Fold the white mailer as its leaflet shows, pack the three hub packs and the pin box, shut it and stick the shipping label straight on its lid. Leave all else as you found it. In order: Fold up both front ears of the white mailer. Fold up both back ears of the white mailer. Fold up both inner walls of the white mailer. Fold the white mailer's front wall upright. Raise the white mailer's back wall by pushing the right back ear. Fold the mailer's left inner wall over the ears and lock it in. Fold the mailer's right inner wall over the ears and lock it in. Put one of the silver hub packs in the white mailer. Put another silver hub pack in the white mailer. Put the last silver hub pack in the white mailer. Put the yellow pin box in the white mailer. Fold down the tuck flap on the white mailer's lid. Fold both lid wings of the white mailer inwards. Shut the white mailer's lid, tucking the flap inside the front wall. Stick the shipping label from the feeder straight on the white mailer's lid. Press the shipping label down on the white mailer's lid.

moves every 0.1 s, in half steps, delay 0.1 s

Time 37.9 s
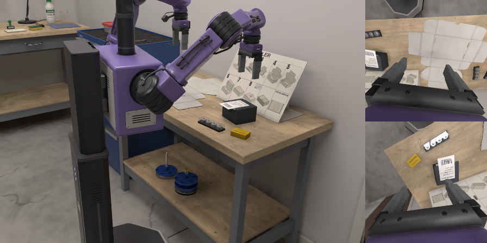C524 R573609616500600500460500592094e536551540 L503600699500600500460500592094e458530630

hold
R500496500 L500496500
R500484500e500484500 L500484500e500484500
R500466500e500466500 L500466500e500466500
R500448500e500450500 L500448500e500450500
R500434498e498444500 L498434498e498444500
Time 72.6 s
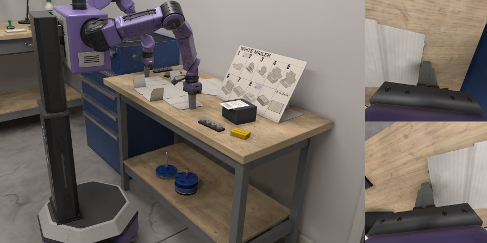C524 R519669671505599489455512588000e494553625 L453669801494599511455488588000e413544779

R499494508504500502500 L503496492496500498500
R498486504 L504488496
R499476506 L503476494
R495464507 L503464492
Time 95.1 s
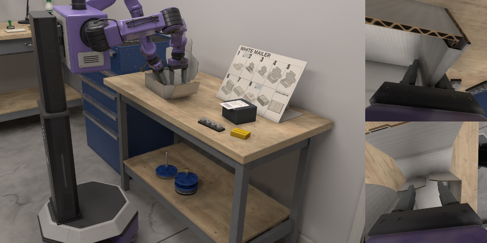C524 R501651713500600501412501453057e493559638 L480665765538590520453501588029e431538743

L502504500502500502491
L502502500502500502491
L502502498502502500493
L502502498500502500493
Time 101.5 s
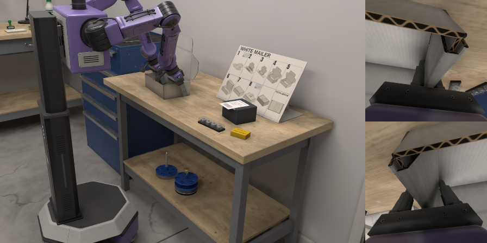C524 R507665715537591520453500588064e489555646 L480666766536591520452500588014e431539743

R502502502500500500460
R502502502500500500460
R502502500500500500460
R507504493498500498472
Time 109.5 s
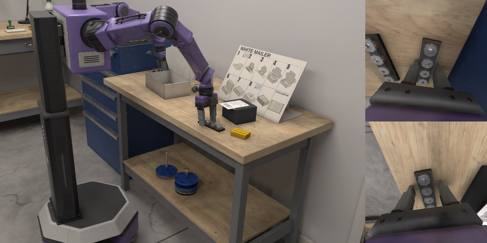C524 R535668624509599489575500566058e488553589 L476668836512599508444500583037e418569783

L499414494e480428506
L496378480e474394498
L487376449500502500500
L471408406500504502500
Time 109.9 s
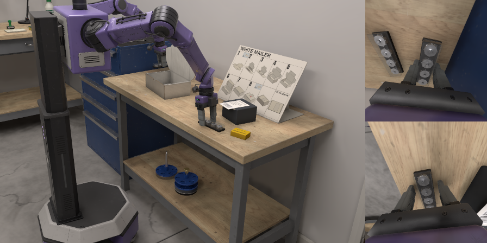C524 R535668624509599489575501566058e487553589 L476657835512599508444500583037e414559784

L454448368500506502500
L442474349
L437480343500504502500
L439480341500504502500
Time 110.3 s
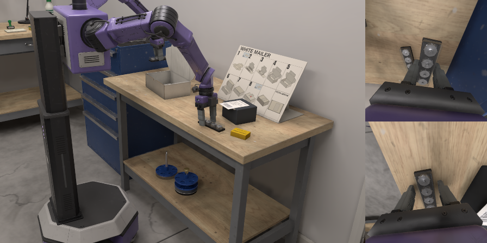C524 R535668624509599489575501566058e488553590 L471645820513599509446500584037e409536777

L449480338498506502500
L464480335498506502500
L491484336498506502500
L519488340498506502500
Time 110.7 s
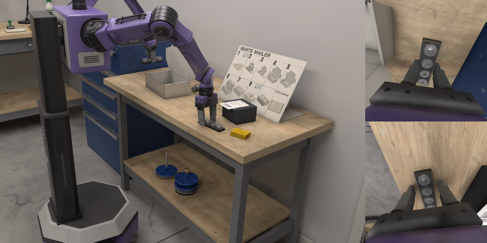C524 R535668624509599489575500566058e488553590 L462642789513599508449499586037e407522763

L548494347
L571500359498504500500
L577504380498504500500
L568508411
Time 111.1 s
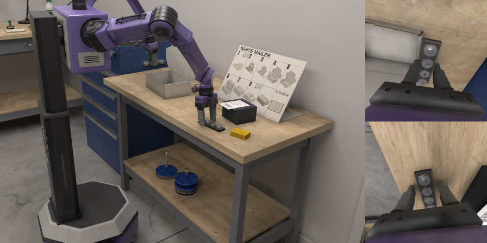C524 R535668624509599489575500566058e488553590 L468640764512599508451499587037e413518746

L547508441
L525504470498502498500
hold
hold
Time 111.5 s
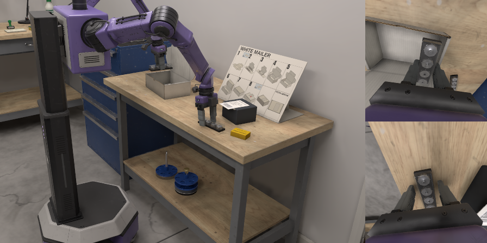C524 R535668624509599489575500566058e488553589 L477641751512599507452499588037e419521739

hold
hold
L502528502
L504558502
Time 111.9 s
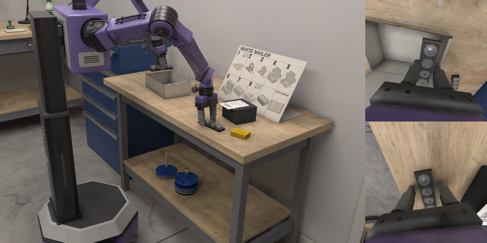C524 R535668624509599489575500566058e488553589 L477641751513599507453500588037e419521739

L504586504
L506594503
L505592506
L503582506500498500500
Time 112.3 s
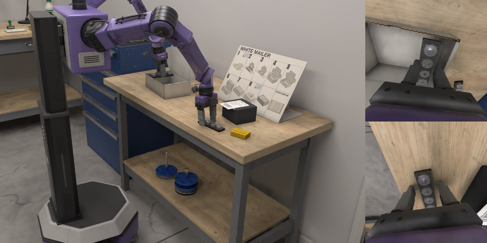C524 R535668624509599489575500566058e487553589 L478653751512599506453500588037e425529740

L501566508
L501548506
L498528504
L500512502
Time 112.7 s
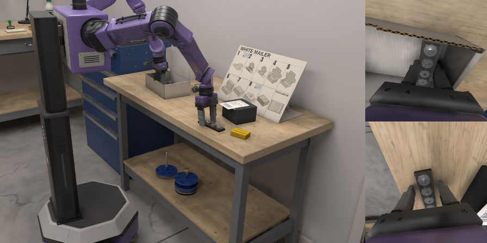C524 R535668624509599489575500566058e487553589 L479666752512599506452500588037e431538741

hold
hold
L498500500500500500510
L498500500500500500505
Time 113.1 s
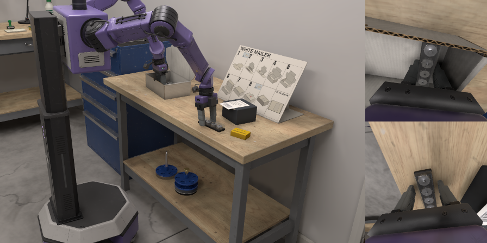C524 R535668624509599489575500566058e488553589 L479667753512599507452500588037e432539741

L498496500
L500476500
L500446500
L500408500
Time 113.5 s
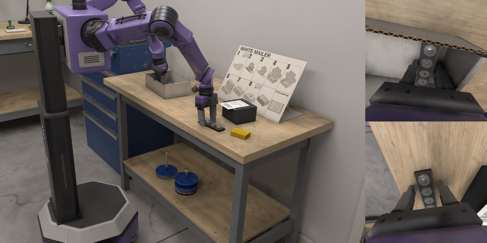C524 R535668624509599489575500566058e488553589 L479666753512599507452500588042e432539741

L498382504e442420505
L494374521498498500500
L484386548498494498500
L466424584496490496500
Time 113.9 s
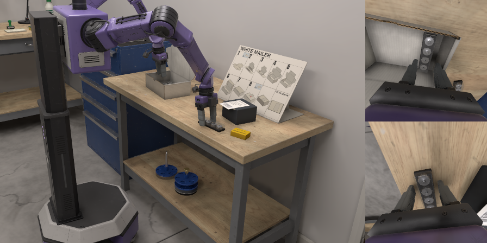C524 R535668624509599489575500566058e488553590 L479649754513599507452500588042e423526741

L448464615496486496500
L441496638494484497500
L443510646494482497500
L464518650493480495500
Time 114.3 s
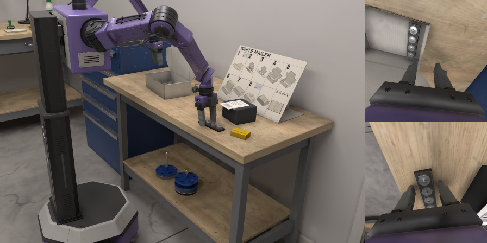C524 R535668624509599489575500566058e488553589 L472639770515599505446504584042e413520753

L490520648496480496500
L533522640496478496500
L570522628496478498500
L597522610498478498500
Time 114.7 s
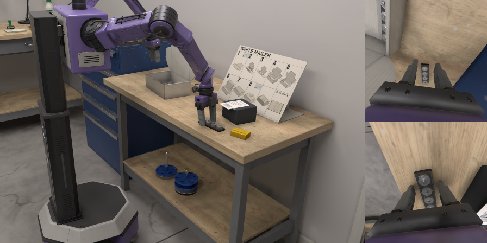C524 R535668624509599489575500566058e488553589 L469643795517599503437508577042e408527769

L605518589498482498500
L592512562500486498500
L568506542500490498500
L540500520
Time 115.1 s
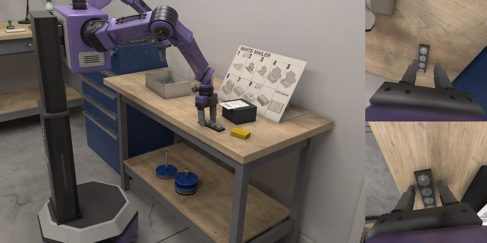C524 R535668624509599489575500566058e487553589 L484646812516599503428510569042e416543775

hold
L508498499
hold
hold
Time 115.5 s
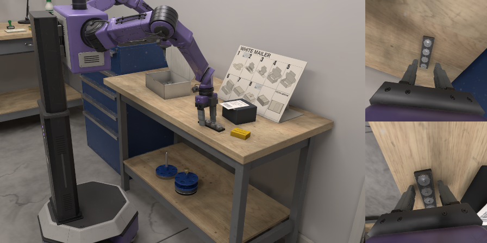C524 R535668624509599489575500566058e488553590 L489646815517599503427510567042e419548775

hold
hold
L504524502500498500516
L508550503
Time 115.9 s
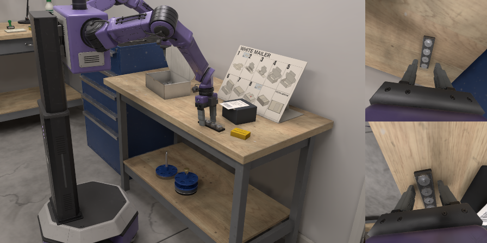C524 R535668624509599489575500566058e488553590 L489646815517598503427510567048e419548775

L512570503500496500500
L514572503
L512568503
L510562501
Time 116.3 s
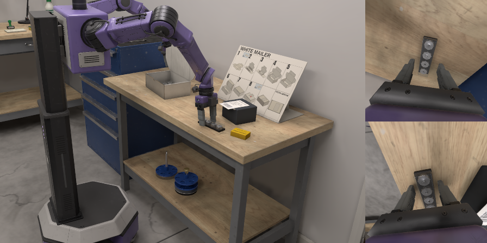C524 R535668624509599489575500566058e488553589 L491657815517599503425510566058e422556775

L508554501
L508544501
L506528501
L502514500
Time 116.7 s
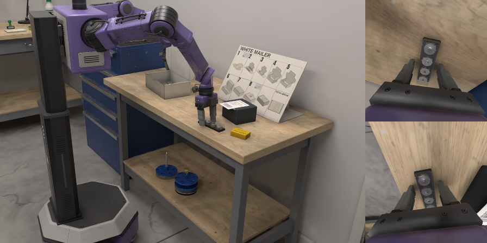C524 R535668624509599489575500566058e488553589 L493666815517599503425510566058e424566775

hold
hold
hold
hold
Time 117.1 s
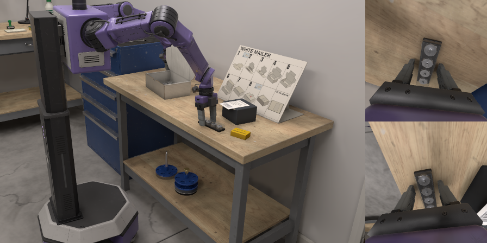C524 R535668624509599489575500566058e488553590 L493667815517598504425510566058e425567775

L500500502500500500460
L500500500500500500460
L500500500500500500460
hold
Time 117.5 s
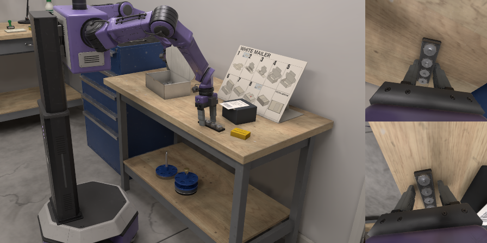C524 R535668624509599489575500566058e488553590 L493667815517598504425510566038e425567775

L500484500
L500454500
L496414498
L487380493500502500500
L460378478500504500500
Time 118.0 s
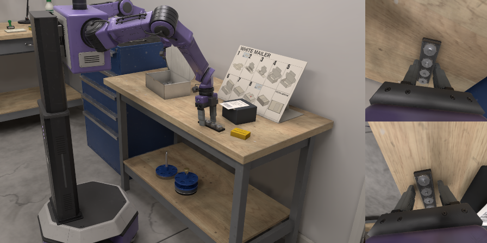C524 R535668624509599489575501566058e488553590 L493661816517598504425510566038e424562775

L422404457500510500500e437364496
L389442432500512502500e425368491
L375466413500514502500e422382483
L380476395500516502500e433396468
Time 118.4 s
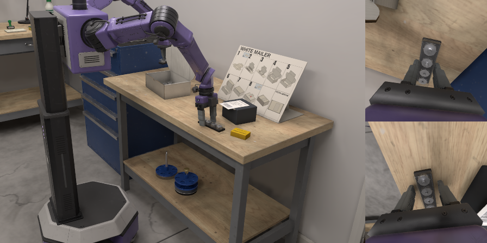C524 R535668624509599489575501566058e488553590 L483645810518598504428510569038e415540774

L392480379500516504500
L417480365500518504500
L444480355502518504500
L480480349502518504500
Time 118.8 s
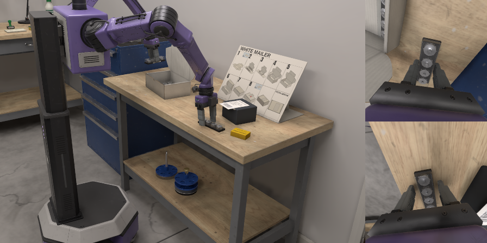C524 R535668624509599489575501566058e488553589 L465641791517598503435509575038e405523767

L514482348505518506500
L547486353505516506500
L573492359505516506500
L586502369505516506500
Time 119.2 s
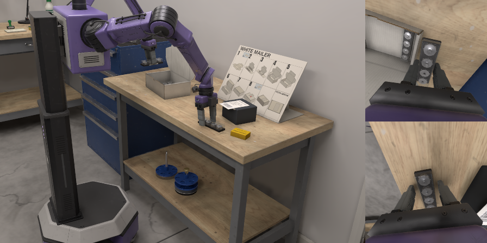C524 R535668624509599489575500566058e487553589 L465638766515599504443505582038e408516750

L593512379504516504500
L583518398504514504500
L565518422
L540512450502506502500
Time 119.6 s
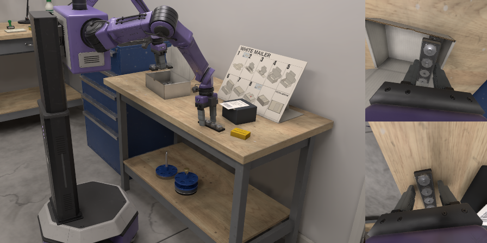C524 R535668624509599489575500566058e487553589 L479639745512599506450501586038e418520736

L520506476
hold
hold
hold
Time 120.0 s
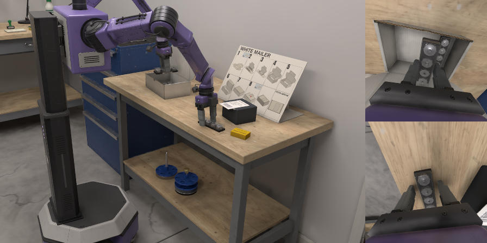C524 R535668624509599489575500566058e487553589 L484641739512599507452500588038e422524732

L500498500
L500502500
L502528502e513516515
L502558502e530534519
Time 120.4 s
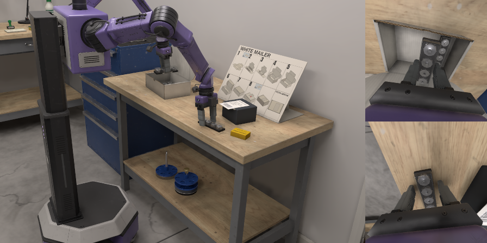C524 R535668624509599489575500566058e487553589 L485641739512599507452500588038e422524732

L502584504
L502596504e545560512
L503592506500500498500e540562514
L501582506e533558513
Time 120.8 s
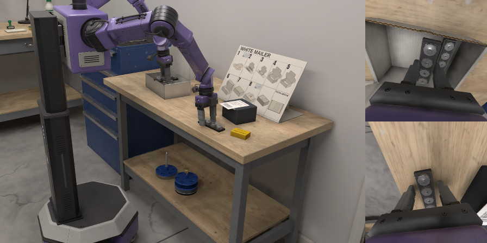C524 R535668624509599489575500566058e488553589 L485655740511599507452500588038e428531734

L499562510e525546510
L497546512e519534506
L497526508e510520503
Le504508502
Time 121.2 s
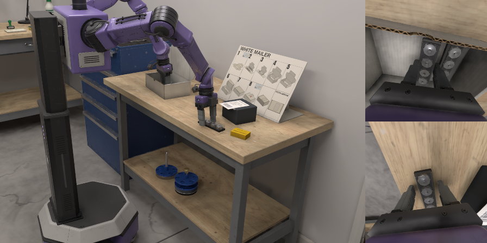C524 R535668624509599489575500566058e487553589 L485665741512599506452500588038e433540737

L498502500
hold
hold
R500500500500502500460 L500502500500500500510
R500500500500502500460 L500502500500500500505
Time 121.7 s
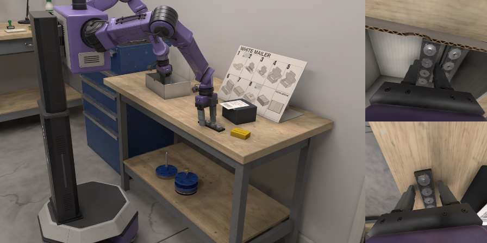C524 R535668624509599489575500566058e487553589 L485666742512599506452500588038e433541737

R500500500500500500460
R500500500500500500490
R500494500500500500490 L500498500
R500470500500500500490 L500476500
R500436502 L500446500
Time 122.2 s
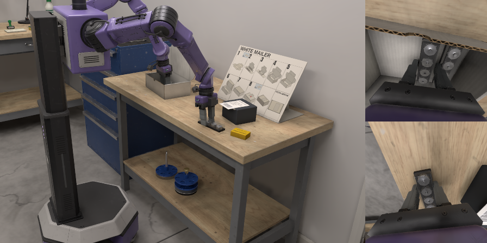C524 R535668624509599489576500565037e487553589 L485666742512599507452500588043e433541737

R495396509500496500500e465454465 L498404502
R486376523500490500500e459448466 L494376505
R468394561500476500500e473452492 L480368522
R451428599500462502500e492458523 L462376546500500502500
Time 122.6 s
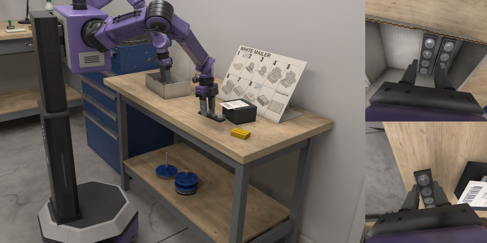C524 R534654625510599490574500567037e483547585 L485653742513599507452500588043e428531737

R436462629500450502500e511468551 L439404578498500504500
R433476643500446500500e518474565 L421430602
R429482645500444500500e521480574 L410448615497500506500
R429484645502444500500e522484580 L404454617
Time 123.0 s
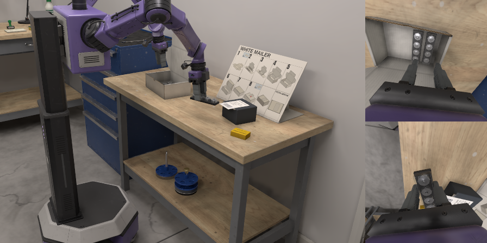C524 R527645640511599492559500581037e483540591 L478636750512599507452500588043e414518745

R427484643502444502500e518484587 L406456613497502506500
R429484643502444500500e517490591 L413462605
R429484643502444500500e513494595 L432470585499500506500
R429484645502446500500e511500597 L449480561
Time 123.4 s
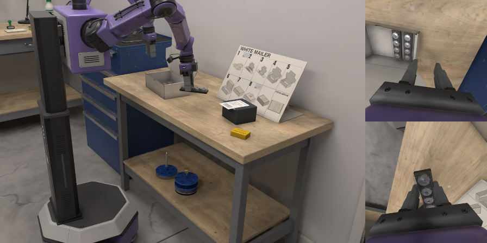C524 R514642668513599496526500597037e486537606 L461627771510599504453501588043e398513757

R429486645502446500500e507506600 L471488535
R431488643502446500500e503512602
R431492643502444500500e500520604
R433496645502446500500e496526607
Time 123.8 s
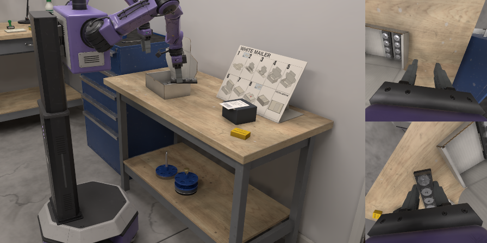C524 R503640689514599500498500600037e487538623 L455625779508600504452500588043e392512761

R435502641502448500500e494534605
R440508630502452500500e489538599
R452510605502460500500e489536579
R467508575502472500500
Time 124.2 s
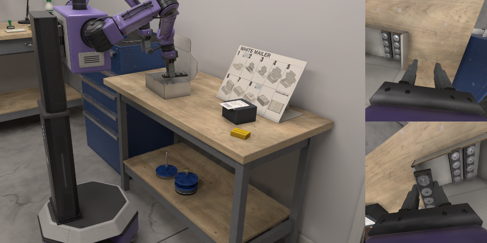C524 R491640715513599504464501593037e486543641 L455625779507600504452500588043e392512760

R482504542502484500500
hold
hold
hold
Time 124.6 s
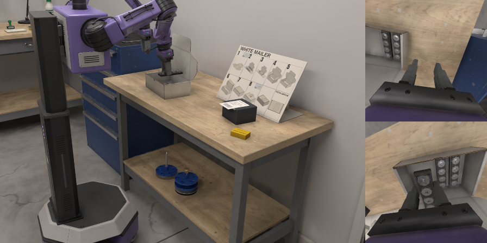C524 R487641725512599506452500588037e485546648 L455625779507600504452500588043e392512760

hold
R502528500
R502558500
R502588500e506550526
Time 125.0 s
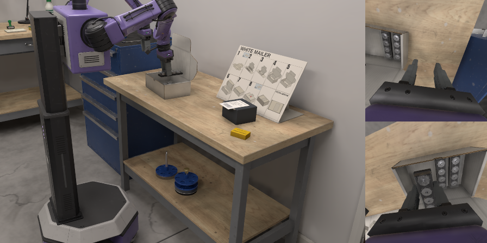C524 R487642725512599507452500588037e485547648 L455625779507600504452500588043e392512760

R504596502e506558526
R503592506e505562528
R501582508
R497564512
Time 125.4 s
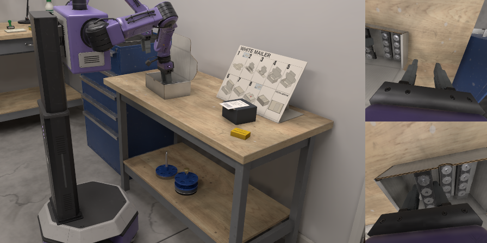C524 R487659726512599506452500588037e486556653 L455625779507600504452500588043e392512760

R495548514
R497528510
hold
hold
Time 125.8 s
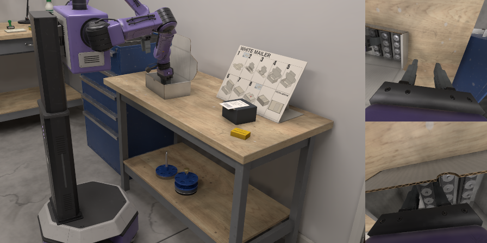C524 R486667728512599506452500588037e485562657 L455625779507600504452500588043e392512760

hold
R500500500500500500510
R500500500500502500506
hold
hold
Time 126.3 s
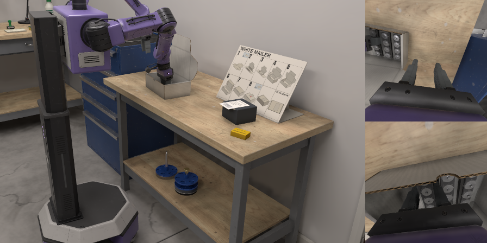C524 R486667728512599507452500588037e485562657 L455625779507600504452500588043e392512760

hold
hold
hold
hold
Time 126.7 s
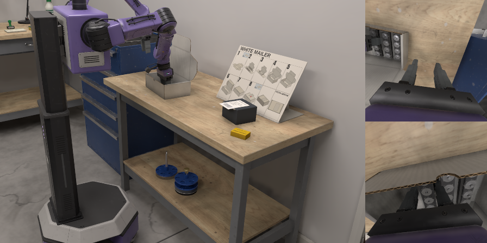C524 R486667728512599507453500588043e485562657 L455625779507600504452500588043e392512760

R500494500
R500472500
R500442500e502466484
R500402500e503444472
R502374496500498500500e502430460
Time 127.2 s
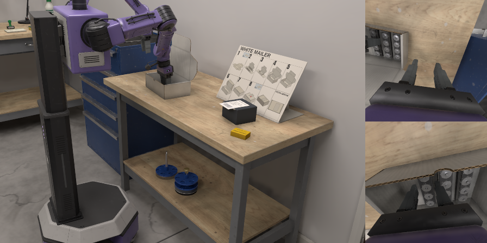C524 R487662728512599507453500588043e485560656 L455625779507600504452500588043e392512760

R517374470498496500500e508428439
R538394436498494502500
R561434400496492502500
R577470374496488504500e532480372
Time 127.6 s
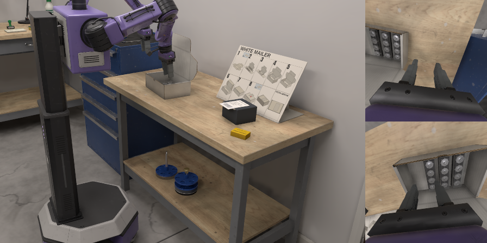C524 R490642722512599507451500587043e486548647 L455625779508600504452500588043e392512760

R585494359496488504500e532502364
R589504355496488504500e525514359
R587506353496488502500e513518362
R585508353494486503500e504522367
